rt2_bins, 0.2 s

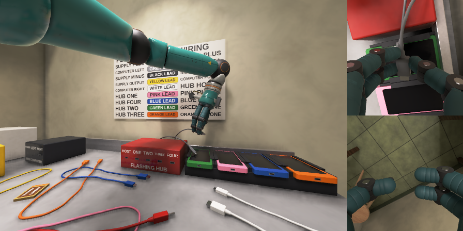R 328 -538 182, 0 0 -100, 9 100 0, 20, tips 0 -19 129, 12 18 130, -12 18 130. L 563 266 136, -19 27 -95, 97 17 -14, 9, tips 0 12 145, 12 -13 146, -12 -16 147. Base. Head 40 0. Camera 168 58 189, 77 64 0, 64 -77 0

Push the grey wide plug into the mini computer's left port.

0 128 128 128 128 128 128 214 128 128 128 128 128 128 128 128 128 116 135 150 109 112 142 255 128 128 128 128 128 128 128 128 128 128 128 128 128 128
